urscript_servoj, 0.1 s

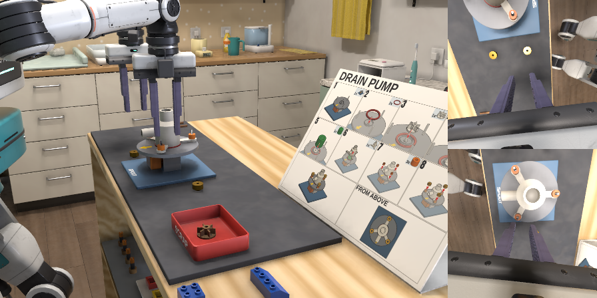R joints 110 22 -98 74 -72 94 -48, 529 -115 139, 0 0 -100, 99 17 0, 32. L joints 120 33 -105 103 -65 87 -3, 426 126 137, 0 0 -100, -93 -36 0, 34. Torso joints 307. Camera 613 -1081 416, 4 95 -32, 100 -4 0
servoj([1.9194, 0.3815, -1.7173, 1.2952, -1.2556, 1.6439, -0.8400]) # right
rq_move(191) # right
servoj([2.1006, 0.5701, -1.8340, 1.7930, -1.1338, 1.5162, -0.0520]) # left
rq_move(187) # left
set_torso([0.307])

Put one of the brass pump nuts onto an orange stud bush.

servoj([1.8930, 0.3784, -1.7112, 1.2244, -1.2817, 1.6530, -1.0530]) # right
rq_move(195) # right
